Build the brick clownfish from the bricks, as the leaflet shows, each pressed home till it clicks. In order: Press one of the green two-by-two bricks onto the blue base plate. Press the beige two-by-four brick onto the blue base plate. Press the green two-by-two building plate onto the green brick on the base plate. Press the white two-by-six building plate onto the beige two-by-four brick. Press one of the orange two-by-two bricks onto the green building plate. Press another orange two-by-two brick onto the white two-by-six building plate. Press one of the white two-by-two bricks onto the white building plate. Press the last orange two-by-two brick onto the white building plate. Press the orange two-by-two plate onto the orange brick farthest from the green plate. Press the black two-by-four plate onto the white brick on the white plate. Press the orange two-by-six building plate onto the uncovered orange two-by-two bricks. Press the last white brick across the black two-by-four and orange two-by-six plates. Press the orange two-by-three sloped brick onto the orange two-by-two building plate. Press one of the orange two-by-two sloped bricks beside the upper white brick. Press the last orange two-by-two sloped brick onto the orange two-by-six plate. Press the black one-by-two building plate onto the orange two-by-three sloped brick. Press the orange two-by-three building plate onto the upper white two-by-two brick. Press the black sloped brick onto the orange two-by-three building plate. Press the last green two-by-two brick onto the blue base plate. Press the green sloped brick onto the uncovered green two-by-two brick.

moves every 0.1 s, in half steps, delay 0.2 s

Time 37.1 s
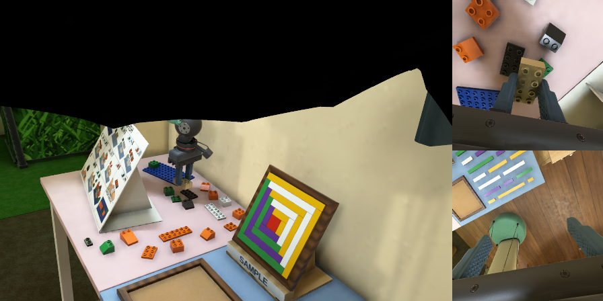C522 R529516313499600500536500407110e478513209 L474652550495600506433501426030e377521552

L455500602503492499500e484508502
L455502601501492498500e487510501
L455508596500494500500e494514498
L457512586500496500500e501520496
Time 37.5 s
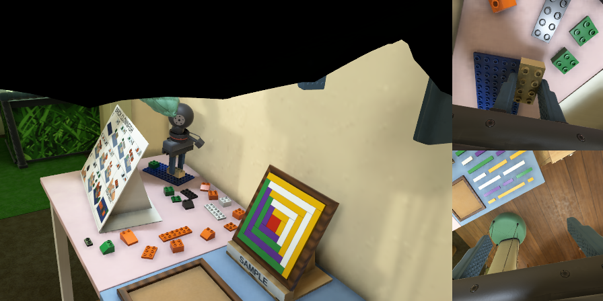C522 R528516313499600500536500407110e478513209 L466653571494600506437501422030e369521554

L468520565502498501500
L478526545
L489524522
L493518506
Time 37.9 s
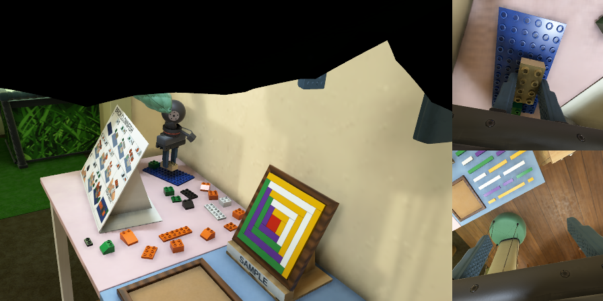C522 R528516313499600500536500407110e478513209 L457656589494600505440501420030e366523554

L498508499
hold
hold
hold
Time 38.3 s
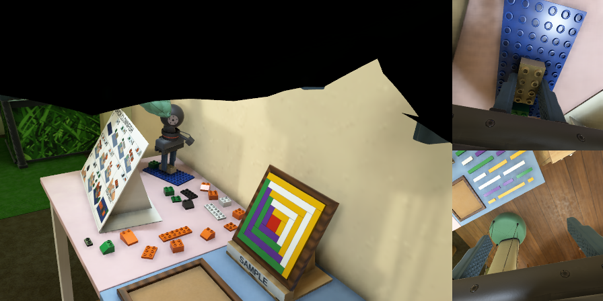C522 R529516313499600500536500407110e478513209 L456661592494600506440501420030e367526553

hold
L499496497
L500494496
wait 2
L499496497
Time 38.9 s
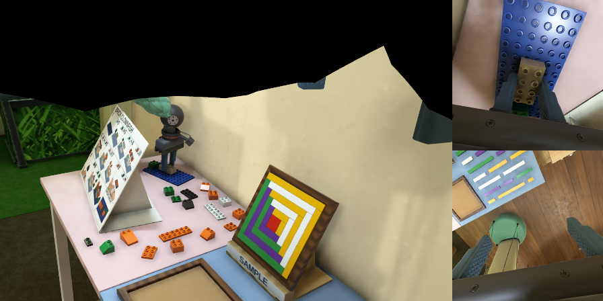C522 R528516313499600500536500407110e478513209 L456661592494600506440501420030e367526553

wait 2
L499500497500498500500
L501504496
L501506496
L501504498
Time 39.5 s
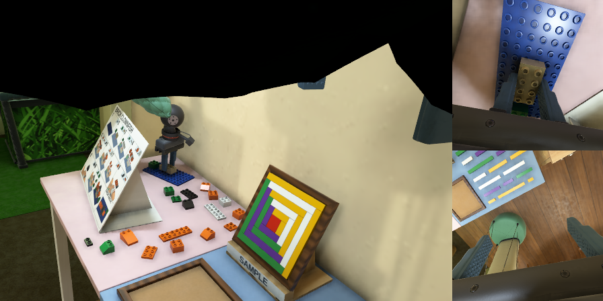C522 R528516313499600500536500407110e478513209 L456661591494600506440501420030e368526553

L498502499
hold
hold
hold
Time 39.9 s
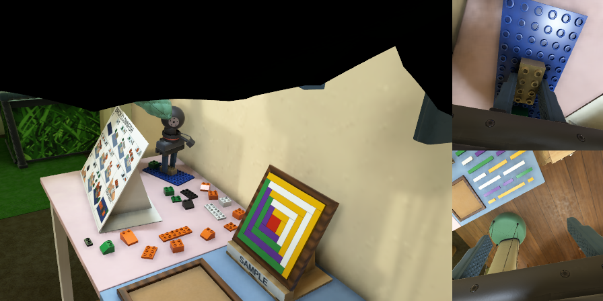C522 R528516313499600500536500407110e478513209 L457662591494600506441501420030e369527553

L498496499
L498492499
hold
L501494498
L499498497
L499500497
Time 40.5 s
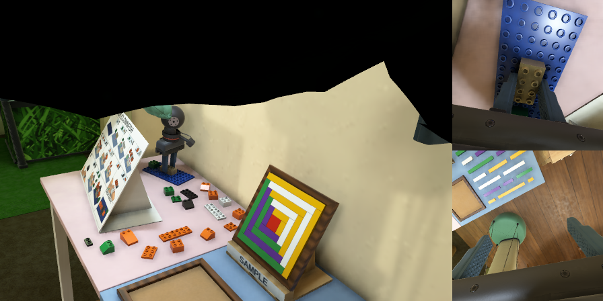C522 R529516313499600500536500407110e478513209 L457662591494600506441501420030e368527553

hold
L499498497
hold
hold
L498502499
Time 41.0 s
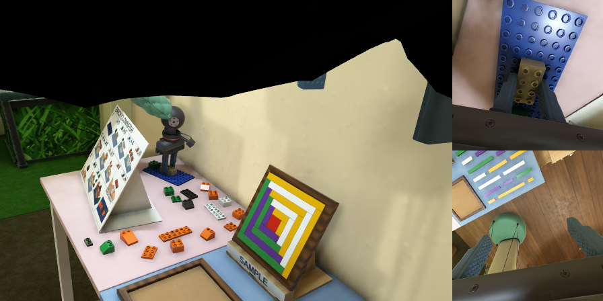C522 R528516313499600500536500407110e478513209 L457662591494600506441501420030e369527553

L498504499
L498508499
L498514499
L498518499
L498520499
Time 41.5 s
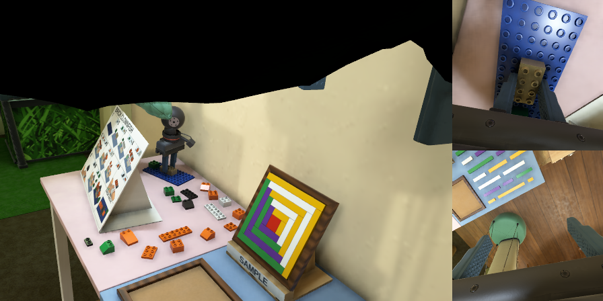C522 R528516312499600500536500407110e478513209 L457662591494600506441501420030e369528553

L498524499
L498522499
hold
L498520499
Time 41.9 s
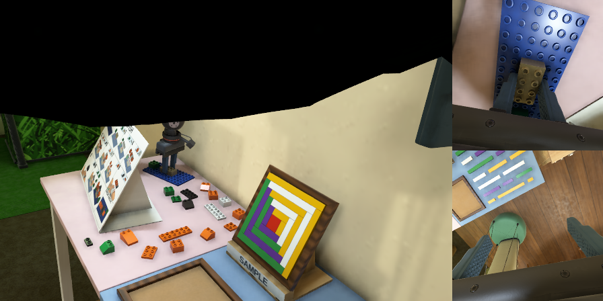C522 R529516312499600500536501407110e478513210 L457663591494600506441501420030e370529552

L498514499
L498508499e517506496
L497504501e517504496
L497502501
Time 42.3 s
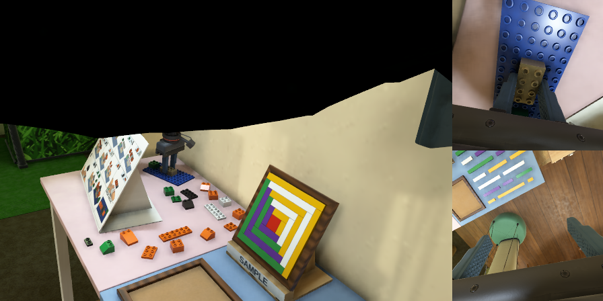C522 R529516312499600500536500407110e479513210 L457663591494600506441501420030e370529552

L498502499
hold
hold
hold
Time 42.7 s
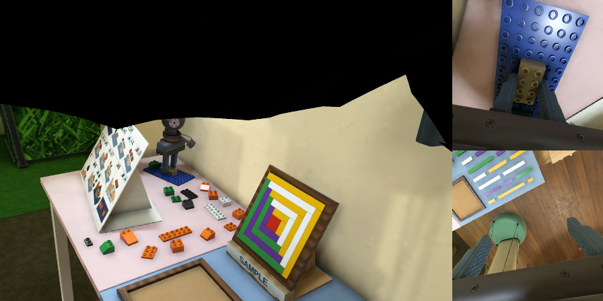C522 R529516313499600500536500407110e478513210 L457663592494600506441501420030e370528553

L496500499498502499500
L494498498500506500500
L493498495500516500500
L491498494498526499500
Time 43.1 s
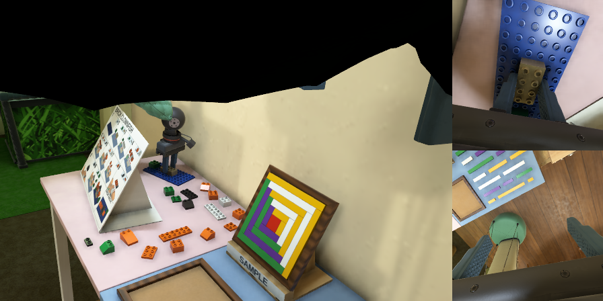C522 R529516313499600500536500407110e478513209 L457663592494600506440501420030e370528553

L490498494498532499500
L490498494500534500500
L492498493501528498500
L493498495500520500500
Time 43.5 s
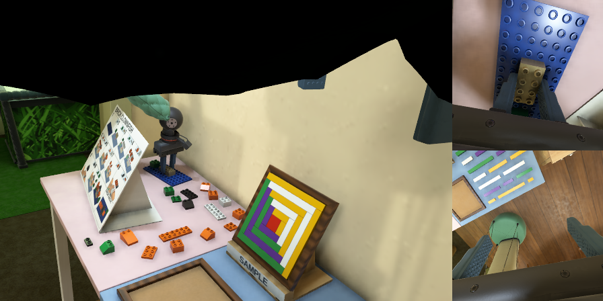C522 R528516313499600500536500407110e478513209 L456663591495600507427501432030e368527553

L496498499500512500500
hold
hold
L498498499500500500515
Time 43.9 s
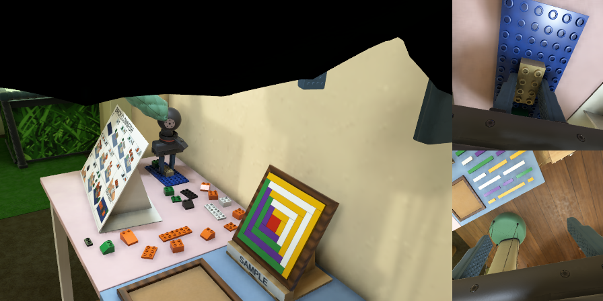C522 R528516313499600500536500407110e478513209 L455663590496600507419501441030e366527553

hold
hold
L498496499
L498492499
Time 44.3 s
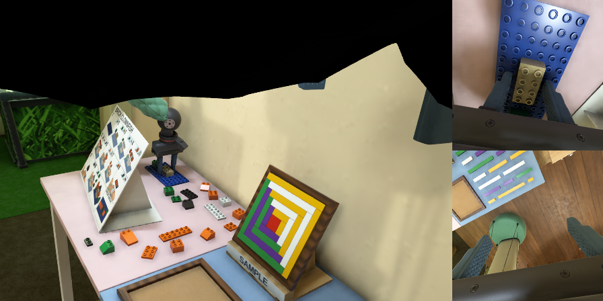C522 R528516313499600500536500407110e478513209 L455663590496600507419501442045e366527553

L498480499e513494499
L500464496
L504452480501502498505
L510452459500506500500
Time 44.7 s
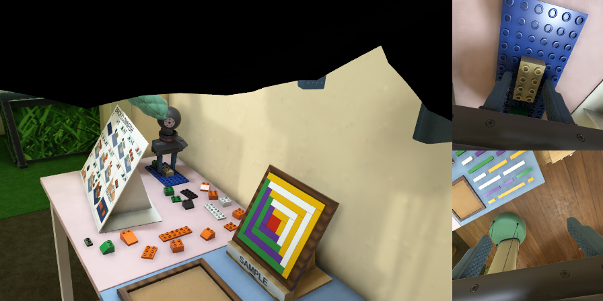C522 R528516313499600500536500407110e478513209 L455661591496600507419501442045e366526554

L524460430500512500500
L535472406500516500497e527492498
L541484393498520499500e536496495
L541490387498522499500e537500493
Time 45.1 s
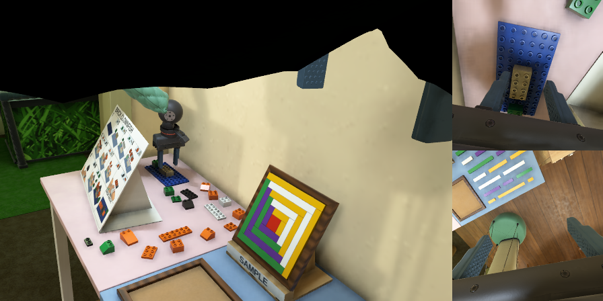C522 R528515313499600500536500407110e478513209 L458653581497600508415501447050e362521555

L539494386500522500500e542506491
L536498389500522500500e549510490
L534508399500518500500e557516486
L529516417500512500500
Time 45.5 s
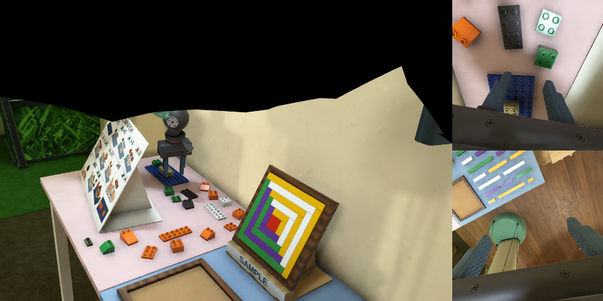C522 R529516313499600500536500407110e478513209 L467652558498600508408501460047e367519555

L518520445500508500500
L507520473
L499514491
hold
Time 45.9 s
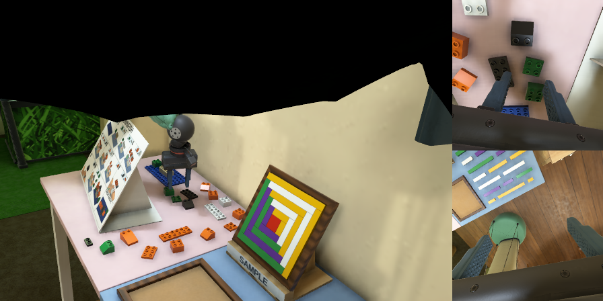C522 R529516313499600500537500407110e478513209 L472655544498600509405501468047e375522553

hold
hold
hold
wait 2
L497498501
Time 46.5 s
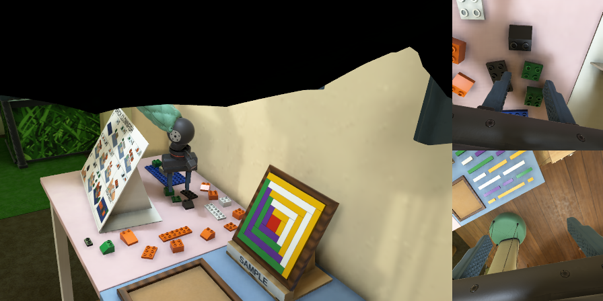C522 R529516312499600500536500407110e478513209 L473657543499600508405501468047e376523552

hold
hold
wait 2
Le528492494
Le539474494
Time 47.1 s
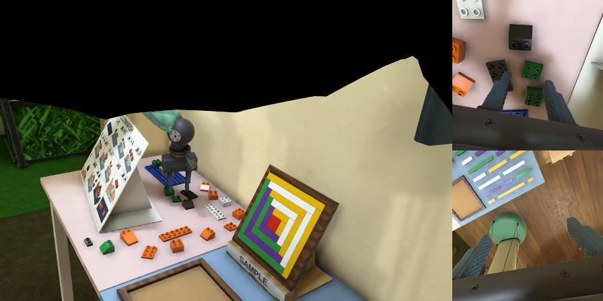C522 R529516313499600500536500407110e478513209 L473657543499600508405501468047e375523552

Le551466492
Le551468490
Le552468489
Le553468487
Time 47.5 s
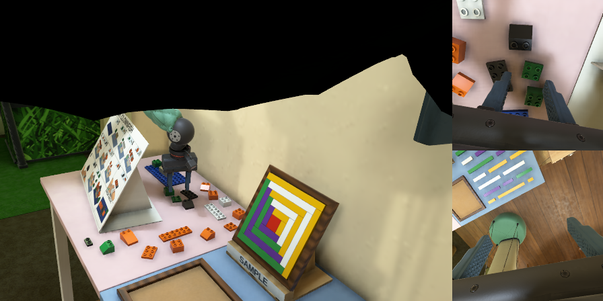C522 R529516313499600500536500407110e478513209 L472657543499600508405502468047e380518552

Le551470486
Le552470484
hold
L500496500
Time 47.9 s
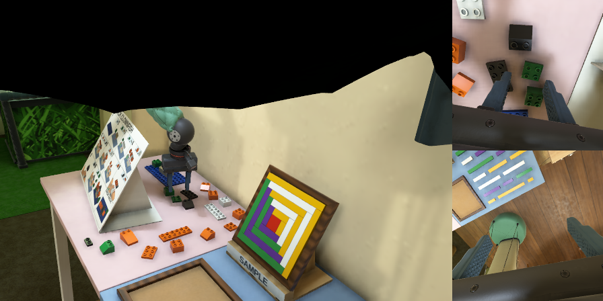C522 R529516313499600500536500407110e478513209 L473657543499600508405502468047e388509551

hold
hold
L496500500
L494510500e506524496
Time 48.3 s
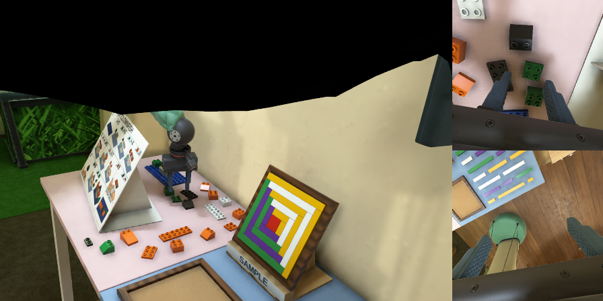C522 R529516312499600500536500407110e478513209 L473657543499600508405501468047e390507550

L491522496e501544496
L489534496e493558497
L492536499e493558495
L494530498e496550494
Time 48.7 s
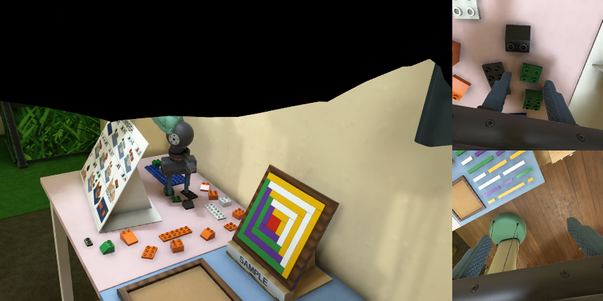C522 R529516312499600500536500407110e478513209 L472660543498600508405501468047e389510550

L496518499e505538493
L498508499500498500500e509524493
hold
hold
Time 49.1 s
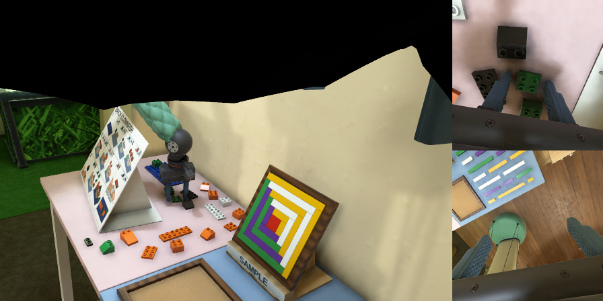C522 R529516313499600500536500407110e478513209 L471666543498600508405501468047e386518550

hold
L496498499500502500460
L497498501500500500460
L497498501500500500460
L498496499500500500461
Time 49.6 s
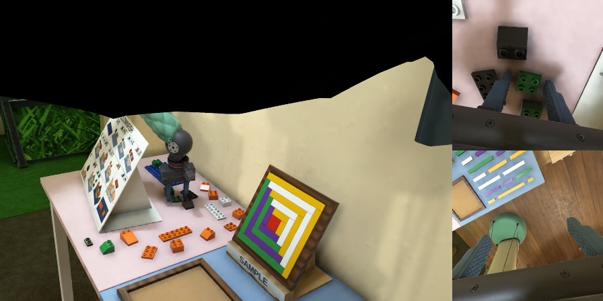C522 R529516312499600500536500407110e478513209 L471666542498600508405501467047e386519550

hold
hold
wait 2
L497484501e494510500
L495466507e476510506
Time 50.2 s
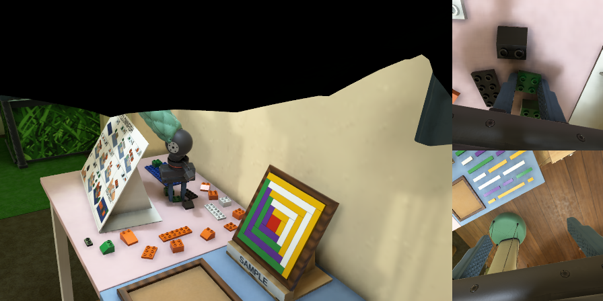C522 R529516312499600500536500407110e478513209 L471666542498600508405501467031e386519550

L485444526500496500500
L479432547500494500500
L466440575498490499500
L456456592498488499500
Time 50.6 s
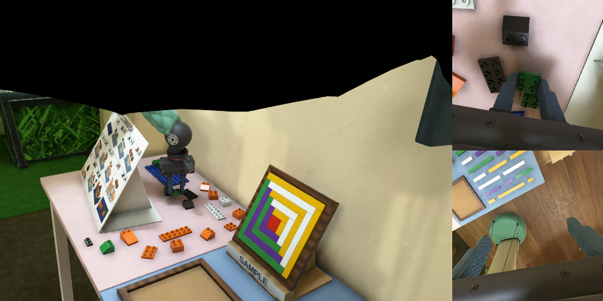C522 R529516313499600500536500407110e478513209 L469658546498600508406501466031e380519552

L453472606500486500500e464490509
L455482607500484500500e476496506
L455490607502484501500e480502503
L453492602502484501500e482508501
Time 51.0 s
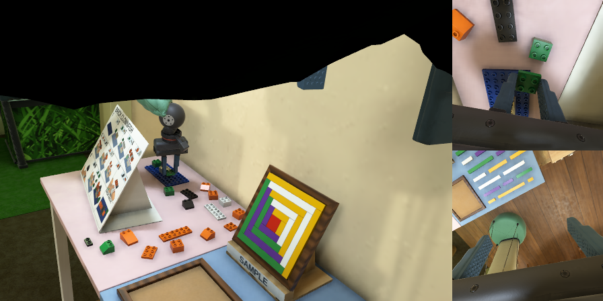C522 R528516312499600500536500407110e478513209 L462651562498600507409501459031e367514555

L452498604502484501500e487512499
L451500605501484498500e492514499
L453504602501486498500e505516498
L455508596500490500500
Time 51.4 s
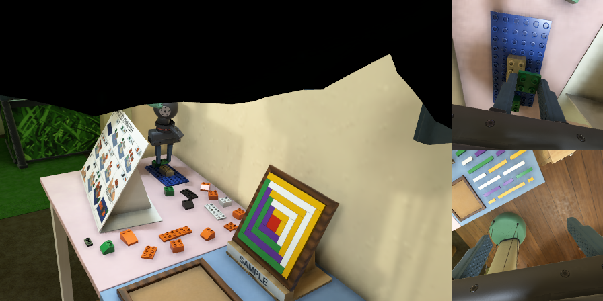C522 R528516313499600500536500407110e478513209 L452650587496600507415500448031e361514556

L465516576502494501500
L477524553502496501500
L488524523
L497520507
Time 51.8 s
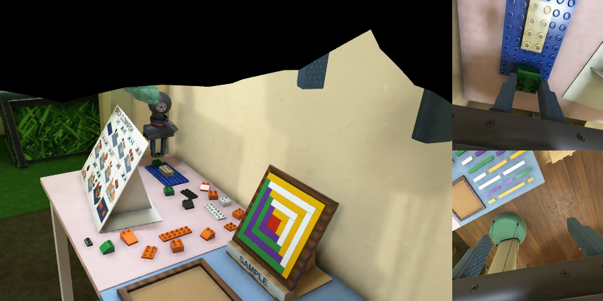C522 R528516313499600500536500407110e478513209 L444653604496600506418501442031e359517556

L498508499
hold
hold
hold
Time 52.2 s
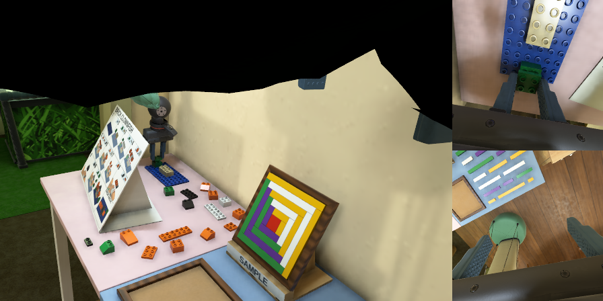C522 R529516313499600500536500407110e478513209 L443658607496600507419501442031e361520555

hold
hold
L500496496
hold
L500494496
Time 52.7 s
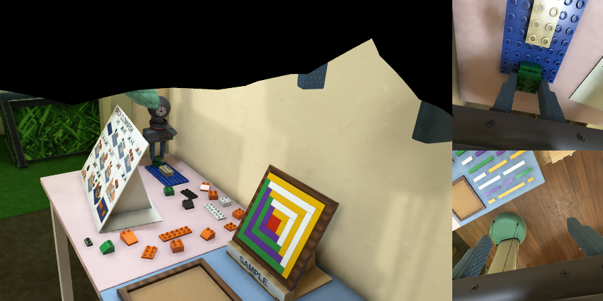C522 R528516313499600500536500407110e478513209 L443657607496600507419501442031e361520555

hold
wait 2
L499500497
L499504497
L498506495
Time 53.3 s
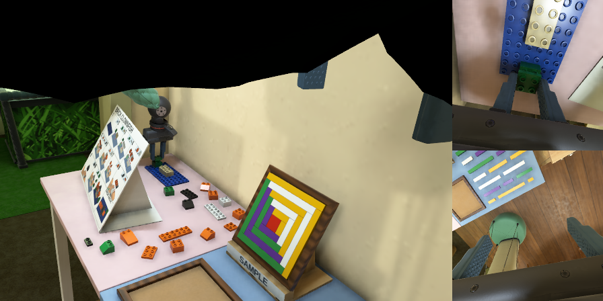C522 R528516313499600500536500407110e478513209 L443657607496600507419501442031e361520555

L498504495
hold
L499498497
hold
